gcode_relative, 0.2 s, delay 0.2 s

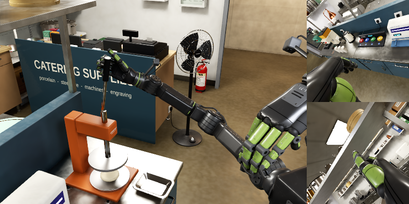R 450 -710 573, 86 46 24, 35 -86 38, 0, tips 64 96 80, 23 81 105, 5 85 111, -14 78 106, -32 68 91. L 296 -7 643, 0 0 -100, -100 0 0, 96, tips 15 12 123, 21 -106 124, 4 -106 125, -13 -107 122, -28 -104 102. Camera 653 301 970, -33 -82 -47, -93 37 0

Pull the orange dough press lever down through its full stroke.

T1 G91 G1 X7.7 Y-8.7 Z2.8 A1.6 B1.0 C-2.2 S0.0
